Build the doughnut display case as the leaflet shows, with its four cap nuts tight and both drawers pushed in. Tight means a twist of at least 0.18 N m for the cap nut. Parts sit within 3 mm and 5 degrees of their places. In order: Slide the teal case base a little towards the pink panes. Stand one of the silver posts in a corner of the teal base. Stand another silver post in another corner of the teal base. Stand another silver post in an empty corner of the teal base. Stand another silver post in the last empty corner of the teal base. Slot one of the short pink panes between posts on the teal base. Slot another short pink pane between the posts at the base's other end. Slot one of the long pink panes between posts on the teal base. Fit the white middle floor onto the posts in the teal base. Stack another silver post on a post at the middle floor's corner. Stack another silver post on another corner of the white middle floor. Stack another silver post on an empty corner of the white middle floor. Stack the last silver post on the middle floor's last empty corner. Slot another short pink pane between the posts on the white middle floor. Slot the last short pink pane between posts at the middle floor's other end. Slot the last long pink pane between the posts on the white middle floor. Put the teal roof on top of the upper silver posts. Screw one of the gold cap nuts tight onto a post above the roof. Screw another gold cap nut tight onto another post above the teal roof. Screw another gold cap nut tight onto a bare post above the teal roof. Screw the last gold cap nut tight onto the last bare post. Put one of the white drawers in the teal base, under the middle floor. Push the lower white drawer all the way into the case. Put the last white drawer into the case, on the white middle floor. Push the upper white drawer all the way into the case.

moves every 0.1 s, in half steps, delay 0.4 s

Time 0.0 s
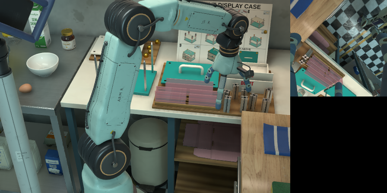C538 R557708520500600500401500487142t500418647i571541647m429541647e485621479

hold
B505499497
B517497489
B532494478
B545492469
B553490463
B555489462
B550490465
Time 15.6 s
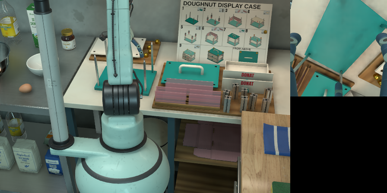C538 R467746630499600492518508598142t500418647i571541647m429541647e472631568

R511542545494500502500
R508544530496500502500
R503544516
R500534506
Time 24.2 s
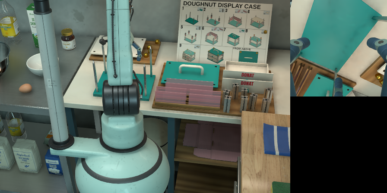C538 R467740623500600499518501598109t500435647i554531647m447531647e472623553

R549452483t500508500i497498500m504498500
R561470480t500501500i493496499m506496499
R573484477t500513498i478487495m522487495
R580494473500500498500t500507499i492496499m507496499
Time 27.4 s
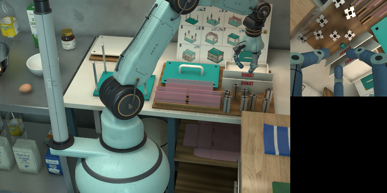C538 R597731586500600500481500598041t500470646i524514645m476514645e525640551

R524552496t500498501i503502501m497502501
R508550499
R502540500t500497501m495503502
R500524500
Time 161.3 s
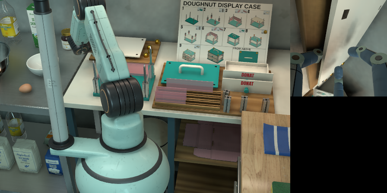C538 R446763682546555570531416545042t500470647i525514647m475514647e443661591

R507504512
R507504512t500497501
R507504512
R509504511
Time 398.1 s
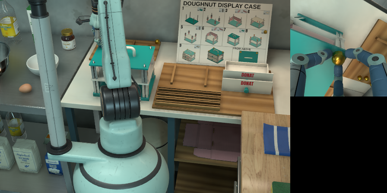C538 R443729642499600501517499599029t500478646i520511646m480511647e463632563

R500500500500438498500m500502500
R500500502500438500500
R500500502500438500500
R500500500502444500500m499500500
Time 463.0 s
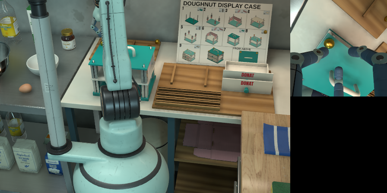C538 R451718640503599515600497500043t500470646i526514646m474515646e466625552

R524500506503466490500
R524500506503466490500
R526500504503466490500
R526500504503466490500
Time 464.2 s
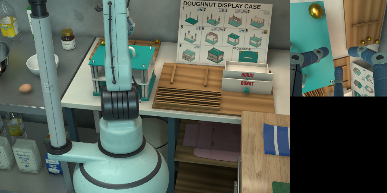C538 R467717644508596526568476569043t500470646i526514646m474515646e470623548

R526500504501466490500
R527504510505468488500
R527508520507468488500m500499500
R528516528509470485500t500502499i497499499m503498499
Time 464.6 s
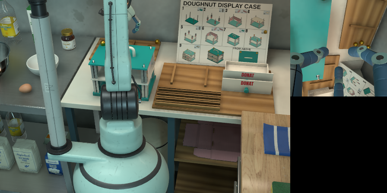C538 R472717645506595530546471584043t500470646i526514646m474515646e472622547

R528520536513472483500t500506498i493497498m508495497
R529522540515472483500t500502499i497499499m503498499
R529524542517472483500t500506498i492496497m508496497
R531524540517472483500t500499501i501500501m499501501
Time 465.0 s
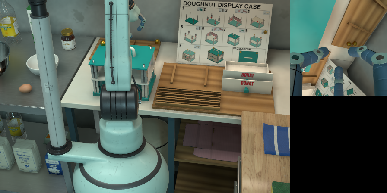C538 R478719649508593536521463591042t500471646i525514646m475514646e473623548

R531526538515472483500t500502500i497498500m503498500
R527538538509478487500t500496502i505503503m494503503
R521558539500488496500m495503502
R517572539492496501500
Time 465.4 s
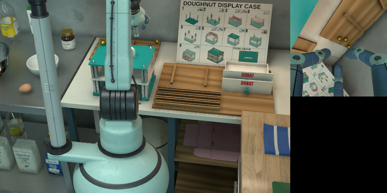C538 R484724658510587548497452588029t500476644i519511644m482511644e474625553

R514576537488500501500
R512578537488500503500
R515576541486500503500
R517574547480500503500
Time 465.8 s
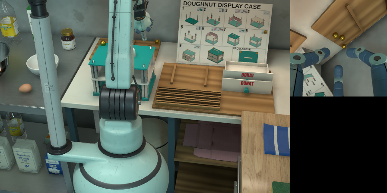C538 R489736667509586549485452586038t500472646i523513647m477514647e477632564

R516570553476500504500
R513560551472500506500i501500500
R513550545470500506500
R508538532470500506500
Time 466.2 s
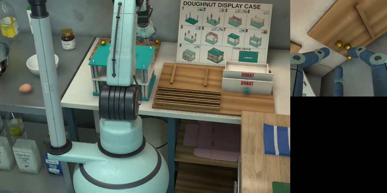C538 R492752676507592538486463592039t500472646i524514647m476514647e479646580

R503528520472500506500
R503520514478500503500
R503516508484500503500
R500508504490500501500
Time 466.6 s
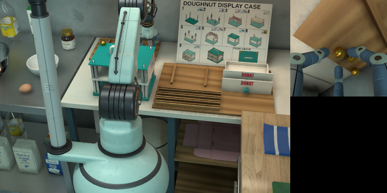C538 R495764684503599517487484598040t500472646i524514647m476514647e482669594

R500504502496500500500
hold
hold
Rt500501500i499499500m501499500
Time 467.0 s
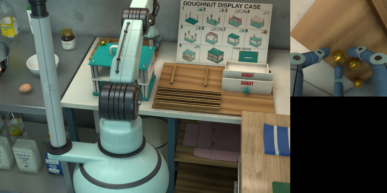C538 R495767686501600504487497599040t500472646i524514647m476514647e483685600

Rt500502500i496498499m504498499
R500504500t500506498i491495497m508495497
R500506500t500502499i497499499m503498499
Rt500506498i493496497m507496497
R500502500t500499502i503502502m497502502
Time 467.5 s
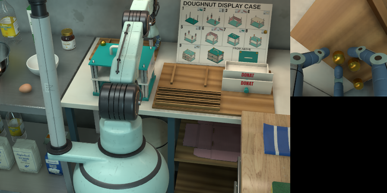C538 R495767686501600503487497599037t500473646i523513647m477513647e483685600

Rt500502502i498499502m502499502
Rt500502501i501501501m498501501
Rt500503499i494497498m506497498
Rt500509496i488493494m512493494
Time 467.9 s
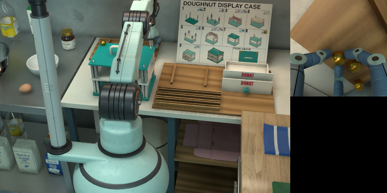C538 R495768686501600504487497599027t500477646i518511646m481511646e483686600

Rt500512495i484491492m516491492
hold
hold
hold
hold
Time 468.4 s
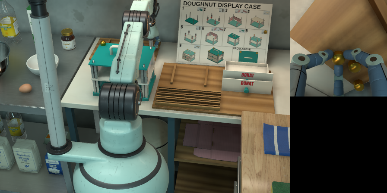C538 R495768686501600503487497599020t500481645i515509645m484509645e483686600

hold
R498488498508500499500
R497476492518500497500
R497466482528500494500
R494462472534500494500
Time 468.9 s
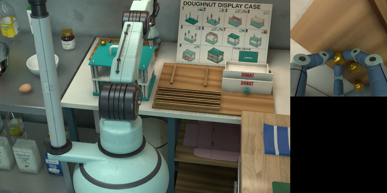C538 R495768686501600504487497599019t500482645i515508645m485508645e483686600

R493452458534500494500
R492442444530500494500
R492434440528498494500
R494432440524494492500
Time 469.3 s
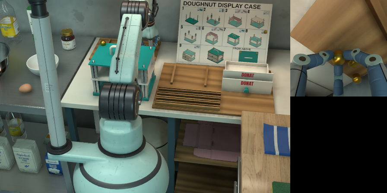C538 R495763684503598519487482597019t500482645i515508645m485508645e482664591

R497428450515486489500
R499422460509478485500
R500416466507474486500
R502416466505474484500
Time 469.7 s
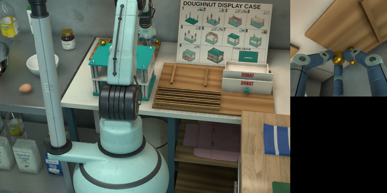C538 R493750673508591541484460590019t500482645i515508645m485508645e479641575

R502432468501472484500
R502452472499470484500
R505472478495468486500m514494493
R505486480491466487500
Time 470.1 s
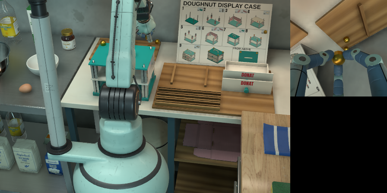C538 R493733665509586550466456583019t500482645i515508645m485508645e478629560

R503494480489466485500
R503494480491468485500
R503492480491466485500
R503492480489466487500
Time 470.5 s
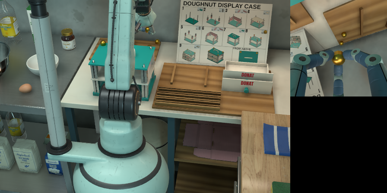C538 R494723659507586550443462573019t500482645i515508645m485508645e478625553

R503492480489466487500
R505492480491466485500
R505492480491466485500
R505492478491466485500
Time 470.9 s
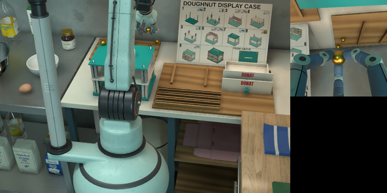C538 R494722654505589546422475558019t500482645i515508645m485508645e478624550

R503492480491466485500
R503492480489466485500
R503492480489468487500
R503492480491468487500
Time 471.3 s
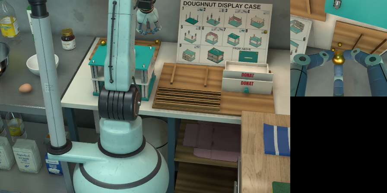C538 R495720650504591541408487537019t500482645i515508645m485508645e478623548

R503492480491466487500
R501496480489466487500
R501500484489464489500
R501504488489464493500
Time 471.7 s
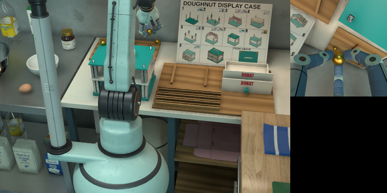C538 R496719645504594535401499514019t500482645i515508645m485508645e477622546

R501506488488464495500i485493492m514495493
R499506488488464497500
R499508488488464497500
R499508486488464495500
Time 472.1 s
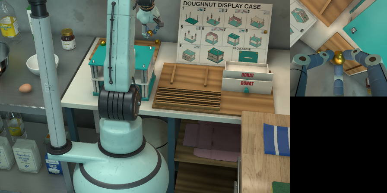C538 R496718641504595529401509487019t500482645i515508645m485508645e477622545

R501506486490464495500
R501506488490464495500
R499506488488466495500
R499506488488466495500
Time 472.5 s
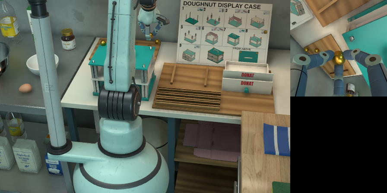C538 R496720638500598521409509460019t500482645i515509645m485509645e478623548

R499508488488464495500
R499508488490464495500
R497508490490468497500
R497512492488474499500
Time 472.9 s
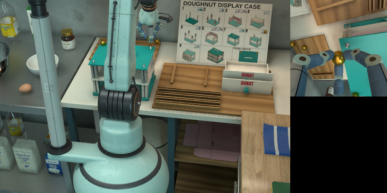C538 R496721635500599513423508436019t500482645i515509645m485509645e479624550

R500514494488480501500
R500512498492488501500
R500506500496494500500
R500502498
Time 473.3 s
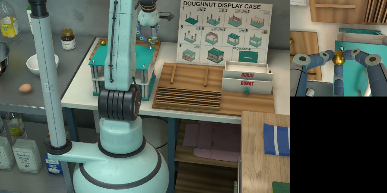C538 R495723632501600505442504419019t500482645i515509645m485509645e479625552

hold
R500500500
hold
R502500500
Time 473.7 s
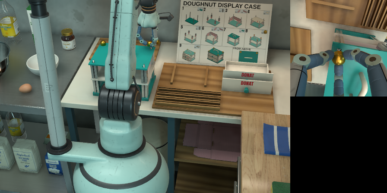C538 R495725632500600499449500414019t500482645i515509645m485509645e479626555

R504502500
R504504500
hold
R500502500
R500502498
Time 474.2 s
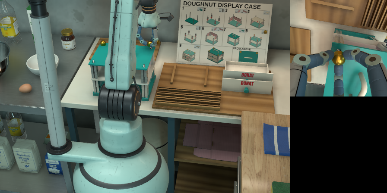C538 R496726632500600500449500414019t500482645i515509645m485509645e479627555

R500502498
R500502500
hold
R500502500
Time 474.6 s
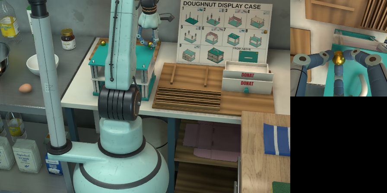C538 R496726632500600499449500414019t500482645i515509645m485509645e480627555

R500504500
hold
R500500500
hold
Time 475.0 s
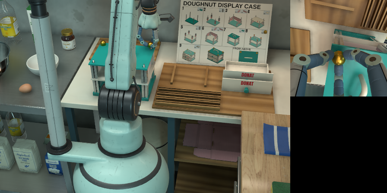C538 R496727631500600500449500414019t500482645i515509645m485509645e480627555

hold
hold
hold
hold
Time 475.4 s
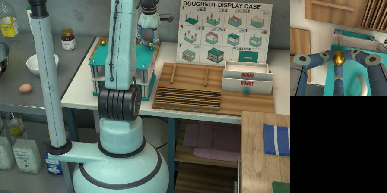C538 R496727631500600500449500414019t500482645i515509645m485509645e480627555

hold
R500500502
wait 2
R500502502
hold
R500502500
R500502498
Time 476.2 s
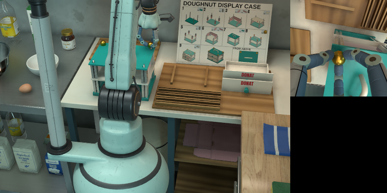C538 R496727632500600500449500414019t500482645i515509645m485509645e480627555

R500502500t501509496i484493492m514495494
R500502500
R500504500
hold
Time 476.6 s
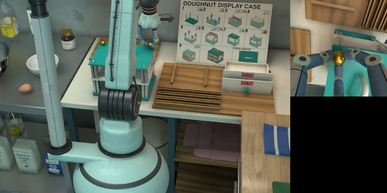C538 R496727632500600499449500414019t500482645i515509645m485509645e480627555

R500502500
R500502500
R500504500
hold
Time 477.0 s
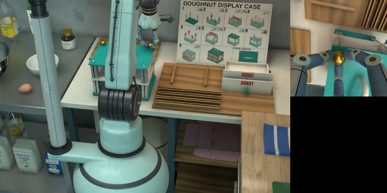C538 R496728632500600499449500414019t500482645i515509645m485509645e480627556

R500502500
hold
hold
hold
